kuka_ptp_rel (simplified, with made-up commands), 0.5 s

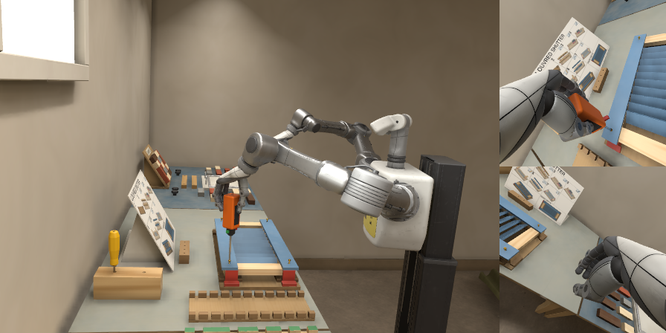R joints 93 112 -69 133 99 -65 35, 492 -400 1137, 0 0 -100, 98 21 0, 18, tips 16 34 134, 26 68 135, 7 68 135, -11 43 71. L joints 83 85 -63 116 95 -64 25, 620 302 1094, -3 1 -100, -87 49 3, 36, tips 14 -24 134, 25 -76 135, 7 -76 135, -11 -74 131. Torso joints 634. Base. Camera 484 1606 1475, 7 -98 -18, -99 -8 6

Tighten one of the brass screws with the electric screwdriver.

R: GRIP(18.3)
L: PTP_REL {A1 -0.17, A2 -0.21, A3 -0.01, A4 -0.20, A5 0.55, A6 -0.12, A7 -1.07}
L: GRIP(20.8)
